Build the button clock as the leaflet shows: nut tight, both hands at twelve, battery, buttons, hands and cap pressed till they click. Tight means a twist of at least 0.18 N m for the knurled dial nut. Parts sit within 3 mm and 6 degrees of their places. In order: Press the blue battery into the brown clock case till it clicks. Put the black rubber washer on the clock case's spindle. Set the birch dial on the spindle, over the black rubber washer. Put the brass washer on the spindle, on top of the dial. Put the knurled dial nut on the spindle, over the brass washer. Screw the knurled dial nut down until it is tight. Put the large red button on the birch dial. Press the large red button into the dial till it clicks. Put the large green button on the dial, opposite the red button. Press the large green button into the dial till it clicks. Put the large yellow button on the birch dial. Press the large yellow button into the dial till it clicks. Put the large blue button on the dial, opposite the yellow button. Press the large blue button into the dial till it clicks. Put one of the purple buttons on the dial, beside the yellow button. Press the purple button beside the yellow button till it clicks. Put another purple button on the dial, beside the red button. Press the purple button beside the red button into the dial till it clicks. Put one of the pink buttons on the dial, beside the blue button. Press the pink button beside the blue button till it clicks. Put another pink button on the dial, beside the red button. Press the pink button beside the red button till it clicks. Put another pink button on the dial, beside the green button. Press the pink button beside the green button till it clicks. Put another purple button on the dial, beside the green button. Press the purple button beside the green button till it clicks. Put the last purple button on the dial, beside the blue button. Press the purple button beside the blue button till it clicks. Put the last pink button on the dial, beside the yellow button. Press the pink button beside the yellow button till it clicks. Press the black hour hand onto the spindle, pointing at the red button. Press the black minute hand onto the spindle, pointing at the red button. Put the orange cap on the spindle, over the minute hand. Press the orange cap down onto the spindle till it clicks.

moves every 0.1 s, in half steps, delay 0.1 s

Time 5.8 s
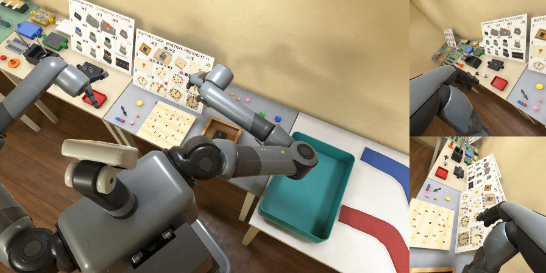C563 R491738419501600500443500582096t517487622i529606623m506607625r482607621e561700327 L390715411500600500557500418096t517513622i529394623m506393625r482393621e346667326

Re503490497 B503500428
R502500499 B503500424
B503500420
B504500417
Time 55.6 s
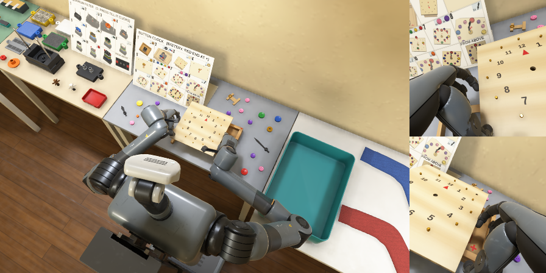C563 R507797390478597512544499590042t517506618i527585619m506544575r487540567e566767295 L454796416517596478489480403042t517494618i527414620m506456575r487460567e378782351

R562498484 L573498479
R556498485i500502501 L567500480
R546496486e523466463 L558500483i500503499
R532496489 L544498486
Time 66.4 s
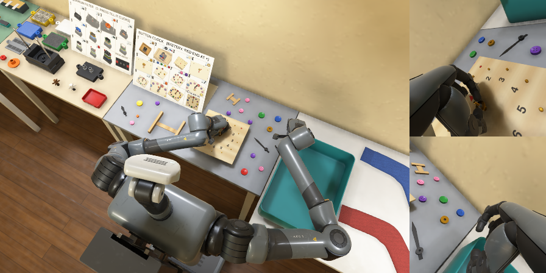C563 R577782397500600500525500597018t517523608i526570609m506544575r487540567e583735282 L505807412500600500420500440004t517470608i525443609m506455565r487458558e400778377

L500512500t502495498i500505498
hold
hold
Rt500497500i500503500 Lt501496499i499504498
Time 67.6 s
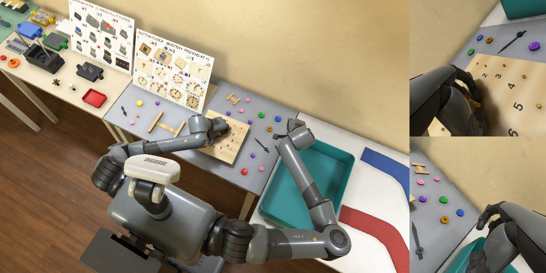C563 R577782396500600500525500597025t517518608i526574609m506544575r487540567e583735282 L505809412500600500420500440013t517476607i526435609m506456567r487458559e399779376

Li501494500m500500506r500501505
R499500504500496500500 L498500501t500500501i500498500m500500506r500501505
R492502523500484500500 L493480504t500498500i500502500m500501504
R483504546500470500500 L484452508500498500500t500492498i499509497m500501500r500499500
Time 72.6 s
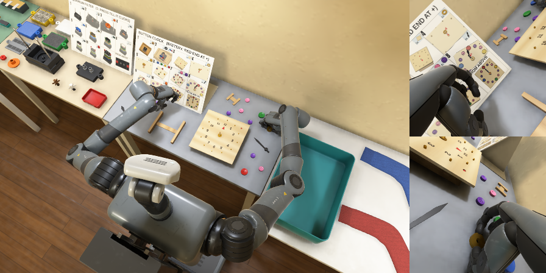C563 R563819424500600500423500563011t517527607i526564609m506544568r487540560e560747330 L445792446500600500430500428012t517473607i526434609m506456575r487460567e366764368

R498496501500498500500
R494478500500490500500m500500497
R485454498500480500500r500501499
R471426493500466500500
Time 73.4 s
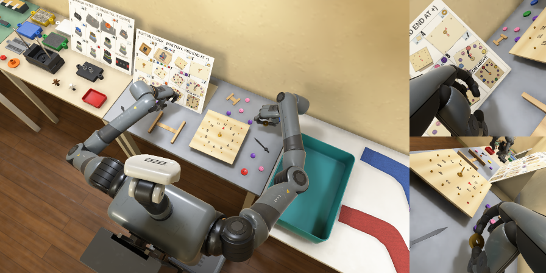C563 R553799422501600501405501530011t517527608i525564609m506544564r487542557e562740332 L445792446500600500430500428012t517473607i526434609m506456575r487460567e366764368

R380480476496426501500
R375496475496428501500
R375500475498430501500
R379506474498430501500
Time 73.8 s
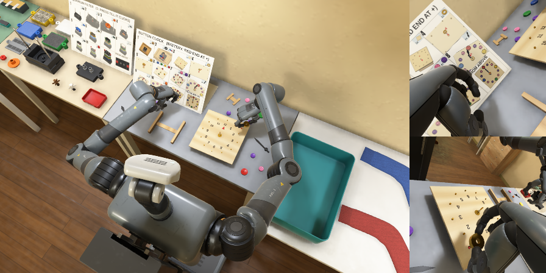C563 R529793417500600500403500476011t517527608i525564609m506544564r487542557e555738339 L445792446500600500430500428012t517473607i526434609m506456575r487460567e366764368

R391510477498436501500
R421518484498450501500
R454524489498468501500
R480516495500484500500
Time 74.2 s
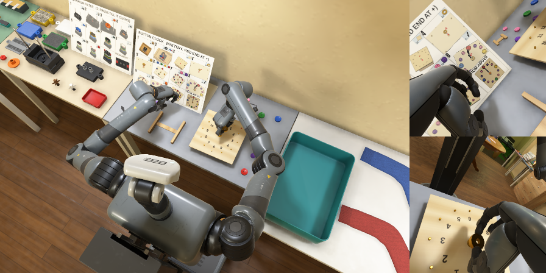C563 R505796412500600500426500433011t517527608i525564609m506544564r487542557e541740347 L444792446500600500430500428012t517473607i526434609m506456575r487460567e366764368

R496504499
hold
hold
R491506498
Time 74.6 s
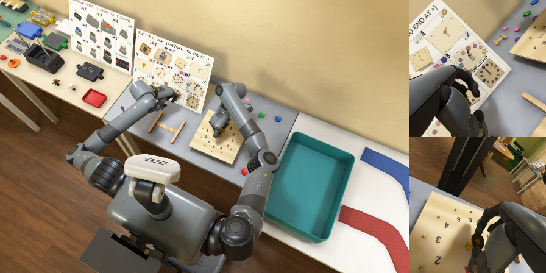C563 R504798411500600500429500430011t517527608i525564609m506544564r487542557e540740347 L445792446500600500430500428012t517473607i526434609m506456575r487460567e366764368

R482514496
R487522497
R496526499
R502522499
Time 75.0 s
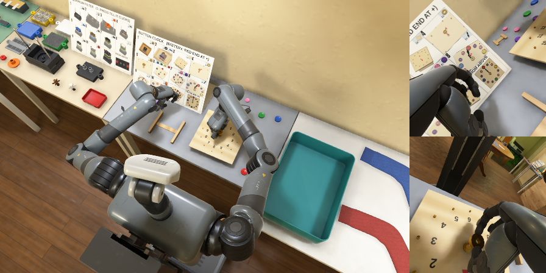C563 R501801411500600500429500430011t517527608i525564609m506544564r487542557e539742347 L445792446500600500430500428012t517473607i526434609m506456575r487460567e366764368

R502516499
R500508500
hold
hold
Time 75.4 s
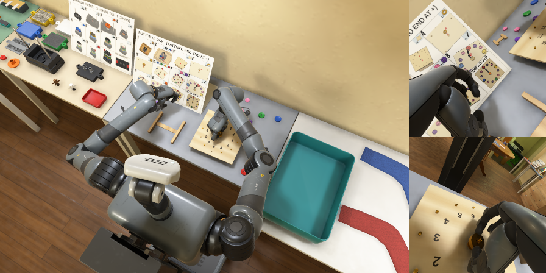C563 R501804411500600500429500430011t517527608i525564609m506544564r487542557e538743347 L445792446500600500430500428012t517473607i526434609m506456575r487460567e366764368

R500508500
R500516500
R500512500
hold
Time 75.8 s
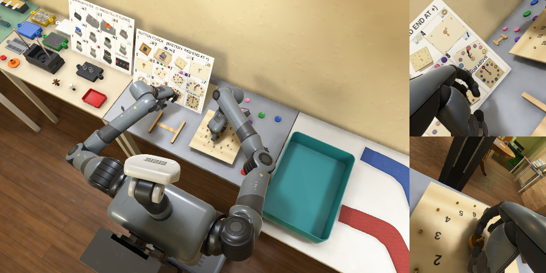C563 R501806411500600500429500430011t517527608i525563609m506544564r487542557e537743347 L445792446500600500430500428012t517473607i526434609m506456575r487460567e366764368

Rt501506498i500493497m500501499r500501499
hold
R499504498500506500500e510496497
R498504499500536500500
R498506501500568500500
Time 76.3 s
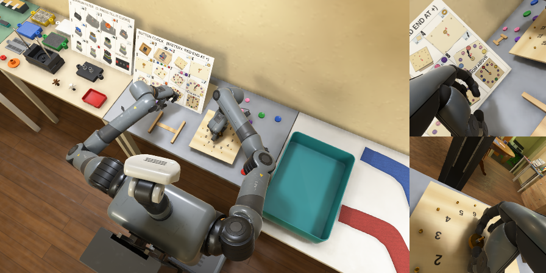C563 R501806411501600500425501434011t517527608i525563609m506545563r486543556e540743345 L445792446500600500430500428012t517473607i526434609m506456575r487460567e366764368

R498506501501584502500
R500506500501590502500
R499506498501590502500
R499506498501588502500e560524430
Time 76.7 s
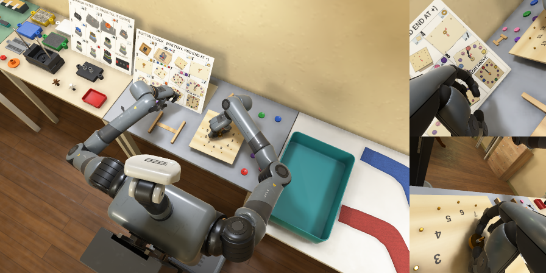C563 R502806412501600500401501490011t516527607i525563609m506545563r486543556e555750332 L445792446500600500430500429012t517473607i526434609m506456575r487460567e366764368

R499506498501588504500
R499506496501582504500
R499506496501552502500
hold
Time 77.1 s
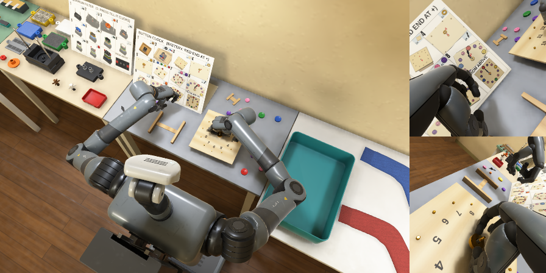C563 R503806412500600500410500544011t516527607i525563609m506545563r486543556e563753323 L445792446500600500430500428012t517473607i526434609m506456575r487460567e366764368

R495506497
hold
R497506497500508500500
R499506498500544500500
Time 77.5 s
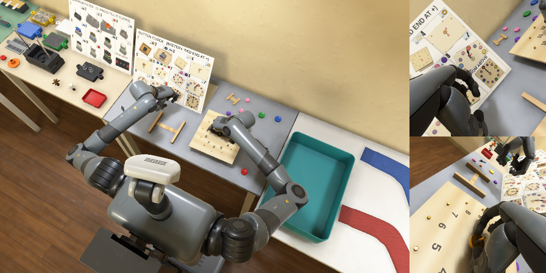C563 R503806412500600500414500552011t515527607i525563609m506545563r486543556e564754321 L445792446500600500430500428012t517473607i526434609m506456575r487460567e366764368

R499506498500582500500
R499506496501602502500
R498506494502608501500
R498506494502612499500
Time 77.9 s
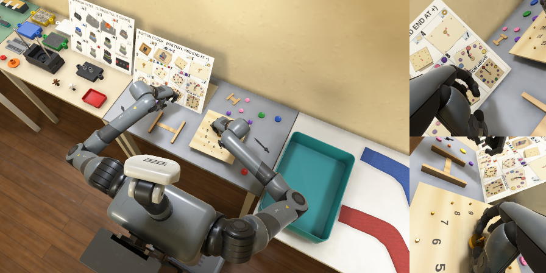C563 R504806412500600500461501592011t516527607i525563609m506545563r486543556e561764313 L445792446500600500430500428012t517473607i526434609m506456575r487460567e366764368

R498506492502612499500
R496504493502582499500
R497504495500536500500
hold
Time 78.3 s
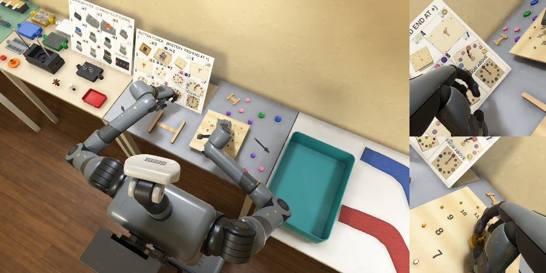C563 R505806411500600500527500596010t516528607i525564609m506545563r486543556e550773313 L444792446500600500430500428012t517473607i526434609m506456575r487460567e366764368

hold
Rt503504499
Rt502502500i500497499
Rt500499500i500501500
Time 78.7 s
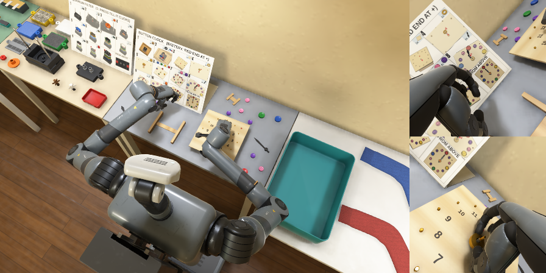C563 R505806411500600500528500596010t516528607i525564609m506545563r486543556e550773313 L445792446500600500430500428012t517473607i526434609m506456575r487460567e366764368

hold
Rt500498500i500502500
Rt500497501i500502500
Rt500496500i500503500
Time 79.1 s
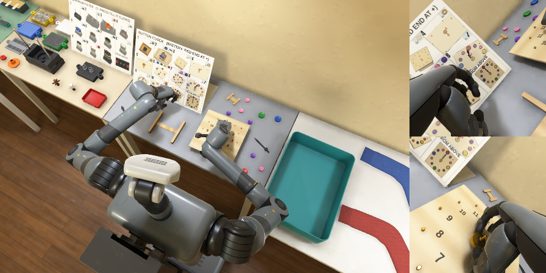C563 R504806411500600500528500596013t516526607i526566609m506545563r486543556e550774313 L445792446500600500430500428012t517473607i526434609m506456575r487460567e366764368

Ri501503500
R500500500
Ri500502500m500499504r500499504
Rt501500501m500498507r500497506
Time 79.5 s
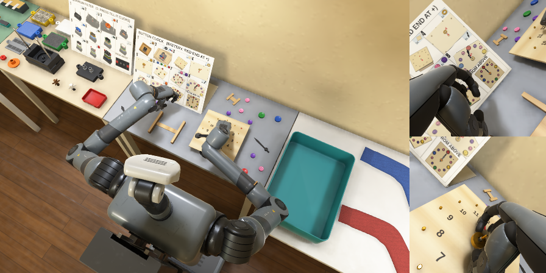C563 R504806411500600500528500596018t516523607i526570609m506545563r486543556e550774313 L445792446500600500430500428012t517473607i526434609m506456575r487460567e366764368

R501500502500468500500m500499508r500498507
R502500506500422500500t501500500m500500506r500499506e556460492
R502500508500396500500m500501505r500500505
R502498506499390502500
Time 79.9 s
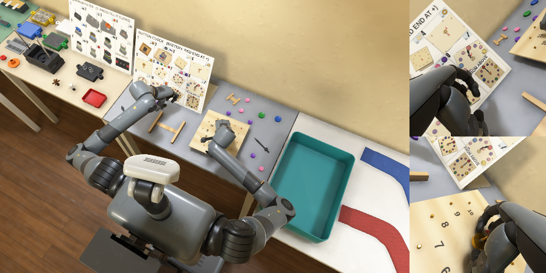C563 R504807412501600500480501598018t517523607i526571609m506544573r487540565e559766312 L445792446500600500430500428012t517473607i526434609m506456575r487460567e366764368

R499496504499392502500m500500502
R497496503501398502500
R499498502501400502500
R497498503499398502500e473466563
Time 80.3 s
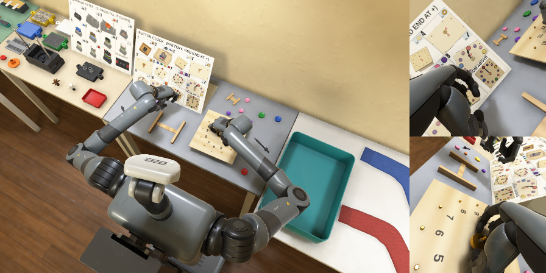C563 R503807412501600500416501555018t517523607i526571609m506544575r487540566e565752321 L445792446500600500430500428012t517473607i526434609m506456575r487460567e366764368

R492496502498394501500
R491496498498390501500
R493496498499408502500
R495496497499452502500
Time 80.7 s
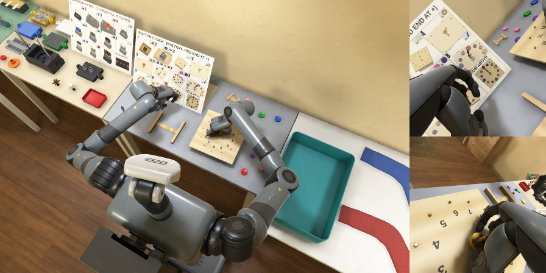C563 R502807412500600500402500482018t517523607i526571609m506544575r487540566e553748336 L444792447500600500430500428012t517473607i526434609m506456575r487460567e366764368

hold
hold
Rt501500500
Ri500495500
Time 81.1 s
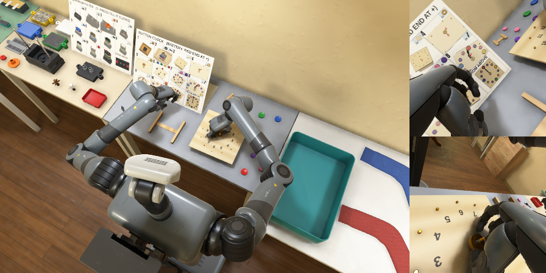C563 R501807412499600500403500477019t517522608i526571609m506544575r487540566e552747337 L445792446500600500430500428012t517473607i526434609m506456575r487460567e366764368

hold
Ri499495500
Rt500502500i500499499
Rt501508498i500494497m500500498r500500499
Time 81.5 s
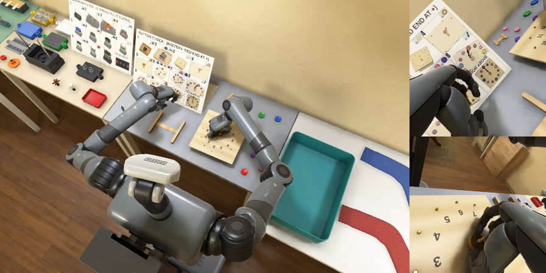C563 R501807412500600500403500477016t517522608i526565609m506544575r487540566e552747337 L445792446500600500430500428012t517473607i526434609m506456575r487460567e366764368

Rt501515495i499488493m500500497r500500497
Rt503521492i499484491m500500497
Rt503518493i499486492m500500497r500500497
R500500500500522500500t503520493i499485492m500500497r500500497
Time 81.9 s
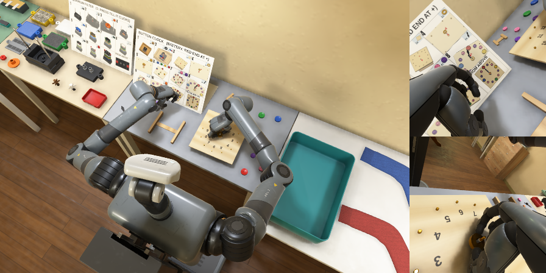C563 R502807412500600500403500477012t516526607i525563607m506544571r487540563e552747337 L445792446500600500430500428012t517473607i526434609m506456575r487460567e366764368

R502500501499568498500t503518493i499485493m500500497
R504500501502600499500t503517494i499486494m500500497r500500497
R506500498502606501500t504515494i499487494m500500497r500500497
R504502499502602499500t504514494i499488494m500500497
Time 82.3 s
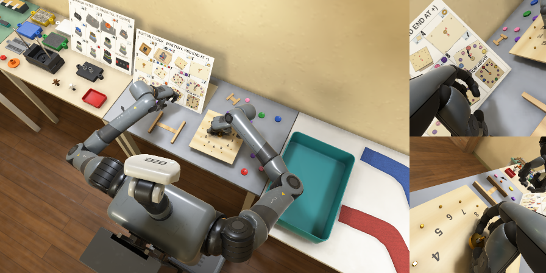C563 R503806412500600500408500538011t515527608i525563608m506544567r487541560e562751324 L445792446500600500430500428012t517473607i526434609m506456575r487460567e366764368

R503502497502598499500t504512495i499489495m500500497r500501497
R503502495502596499500t504510496i499490496
R501502496500602500500i499491496m500501498
R500504494500610500500t504509496r500501499
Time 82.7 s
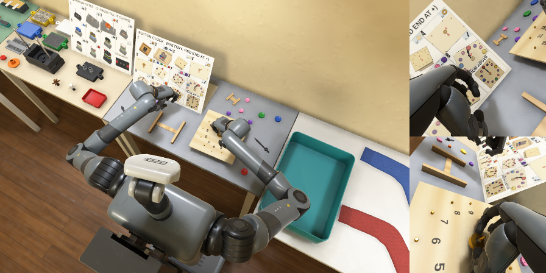C563 R504806412500600499459501591011t516527608i525564608m506544564r487542557e564760314 L445792446500600500430500428012t517473607i526434609m506456575r487460567e366764368

R500504494502616499500i499492496
R498504494501616498500t503508496e427560515
R498504494501618498500r500501500
R498502494501616498500i499491496e406536543
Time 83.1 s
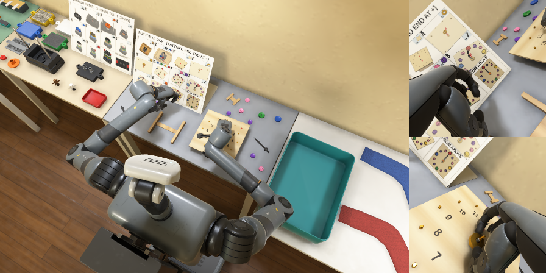C563 R505806411499600500534500594011t516527608i526564608m506545564r486542556e554770314 L445792446500600500430500428012t517473607i526434609m506456575r487460567e366764368

R499502496499582498500t503509497i499490496
R498502499499536498500t503509496
hold
hold
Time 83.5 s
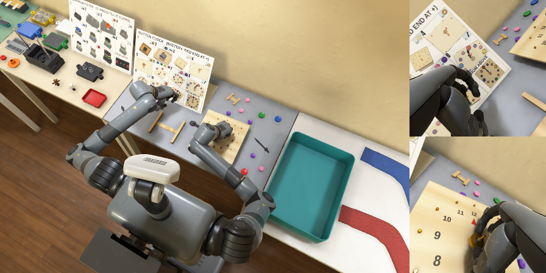C563 R505806410500600501574500567011t516527608i526564608m506545564r486543557e540775320 L445792446500600500430500428012t517473607i526434609m506456575r487460567e366764368

Rt503508497i499491496
Rt501504499i499496499
Rt500499500i500500501
Ri500501500
R500502500t500498500i500502500
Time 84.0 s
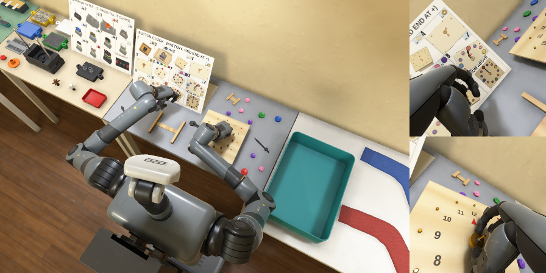C563 R505807410500600500574500568013t516526608i526565609m506545564r486543557e540775320 L445792446500600500430500428012t517473607i526434609m506456575r487460567e366764368

Rt500497500i500502499
Rt500496500i500503500
Ri500503500
Rm500499504r500499504
R501500502500466500500t501500500i500502500m500500506r500498506
